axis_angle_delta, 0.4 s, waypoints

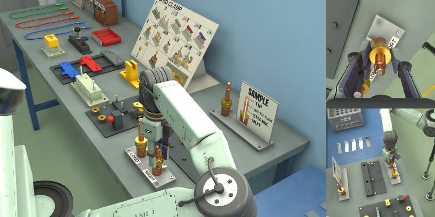R 540 238 935, 0 0 -100, -77 -64 0, 34. Base. Camera 283 -483 1633, 29 77 -57, 94 -35 1

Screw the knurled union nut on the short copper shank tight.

position: 0.0 0.0 0.1; rotation: 0.00 0.00 -1.00 52.9; gripper: 0.0
base: 0.0 0.0 0.0
